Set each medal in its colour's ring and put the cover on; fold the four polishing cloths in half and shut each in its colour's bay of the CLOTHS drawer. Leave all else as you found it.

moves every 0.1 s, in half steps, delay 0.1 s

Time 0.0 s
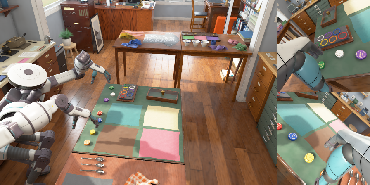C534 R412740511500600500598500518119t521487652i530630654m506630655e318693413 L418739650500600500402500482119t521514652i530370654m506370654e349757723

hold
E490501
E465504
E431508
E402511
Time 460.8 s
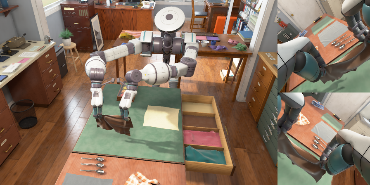C534 R440718511499600497497497400000t521552652i528570654m507566653e418686649 L480717507500600496524504597000t517445650i526431654m504431654e585677594

R558502520 L557502516e569500484
R560502521 L557504518e574500488
R561500523 L560504521e580502491
R559502522 L564504524
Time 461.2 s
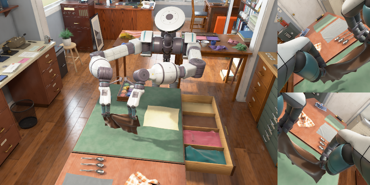C534 R452718515499600497497497400000t521552652i528570654m507566653e418687650 L492718510499600496524504597000t517445650i526431654m504431654e600677591

R559500522e499496503 L563502522
R559502522e500496500 L559502524
R561502521e503500497 L559502522
R562506520e503502497 L560502519
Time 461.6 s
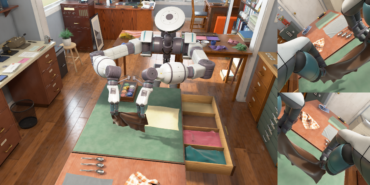C534 R464718520499600497497497400000t521552652i528570654m507566653e417686650 L505719515499600496524504597000t517445650i526431654m504431654e616678589

R565504522 L560500519
R564506524 L561502523
R564504524 L559498522
R561504523 L558498520e556496508
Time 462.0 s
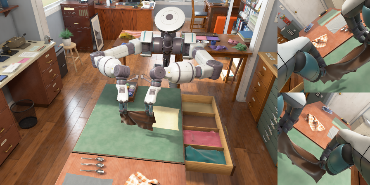C534 R478719525499600497497497400000t521552652i528570654m507566653e418687649 L517719520499600496524504597000t517445650i526431654m504431654e630680590

R557502522 L558500520e556494510
R552500522 L561500521e564498513
R557500522 L562502525e565504515
R561500523 L562500525e561502517
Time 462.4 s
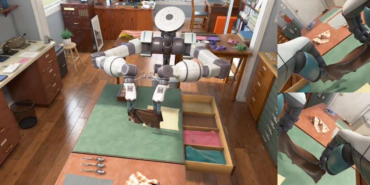C534 R489720529499600497497497400000t521552652i528570654m507566653e420687647 L530719524499600496524504597000t517445650i526431654m504431654e643680592

R563500522 L561500523e562502518
R562502525 L560502521e560502519
R560504525 L561502521
R558500526e516496484 L561498523
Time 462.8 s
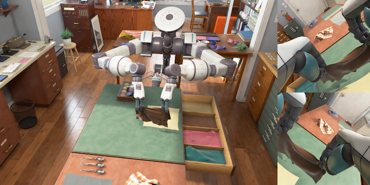C534 R503720535499600497497497400000t521552652i528570654m507566653e423687644 L543719529499600496524504597000t517445650i526431654m504431654e656680596

R557502529e512494487 L558500526
R556502531 L556502527
R554504532 L555506529
R554504532 L555504529
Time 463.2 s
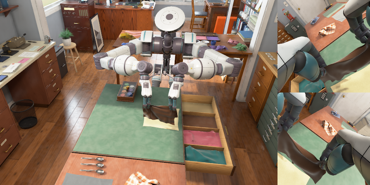C534 R514720541499600497497497400000t521552652i528570654m507566653e426687641 L555719534499600496524504597000t517445650i526431654m504431654e668681601

R556502531 L556504531
R556502533 L556502533e554500532
R556502533e520494480 L554502534e550496533
R557504535e522492479 L552500533e548496534
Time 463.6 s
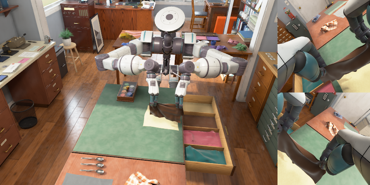C534 R526721547499600497497497400000t521552652i528570654m507566653e430688637 L567720541499600496524504597000t517445650i526431654m504431654e680682608

R557502535 L552500533
R558504537 L554504534
R556500533 L557504535
R556500531 L556500538
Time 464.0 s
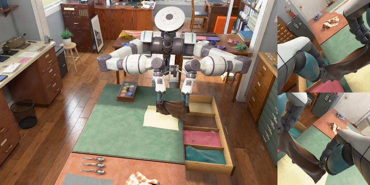C534 R538721555499600497497497400000t521552652i528570654m507566653e435687632 L578720548499600496524504597000t517445650i526431654m504431654e691682615

R554502534e530494477 L553500536
R553502534 L553500534
R551502535 L552504533
R553504536 L552506533e548496551
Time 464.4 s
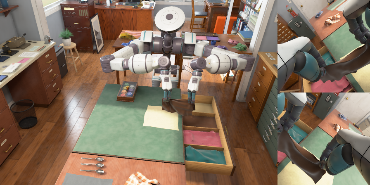C534 R549722562499600497497497400000t521552652i528570654m507566653e441686628 L589720556499600496524504597000t517445650i526431654m504431654e702683625

R553504536 L551506535
R555502536 L551502537
R555504536 L553504536
R555504536e544496474 L555504536
